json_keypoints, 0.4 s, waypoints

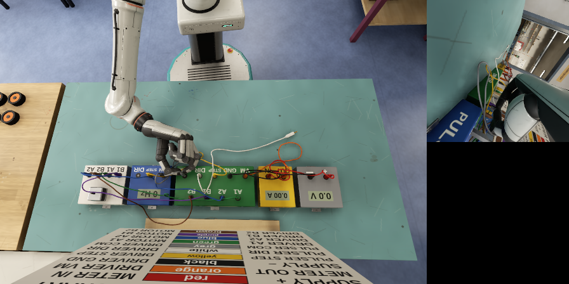R 853 -104 87, 95 13 -27, -14 99 -3, 0, tips 25 54 155, 26 78 157, 9 64 89, -14 62 79, -31 59 72. Base. Camera 984 15 774, -32 -2 -95, 8 100 -5
{"arm": {"points": [738.3, -119.2, 118.9, 854.2, -113.7, 86.9, 851.4, -93.9, 86.4], "thumb": [24.8, 53.7, 154.6], "index": [26.0, 78.2, 156.6], "middle": [9.4, 63.7, 88.9], "ring": [-14.2, 61.6, 79.1], "little": [-31.0, 59.2, 71.6]}, "base": [0.0, 0.0, 0.000]}

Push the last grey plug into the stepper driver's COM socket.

{"arm": {"points": [738.2, -118.1, 113.2, 854.1, -113.3, 81.0, 851.4, -92.8, 80.7], "thumb": [25.3, 60.7, 151.5], "index": [27.0, 71.3, 153.5], "middle": [9.4, 63.8, 89.2], "ring": [-14.5, 61.6, 79.1], "little": [-30.4, 59.2, 71.7]}}
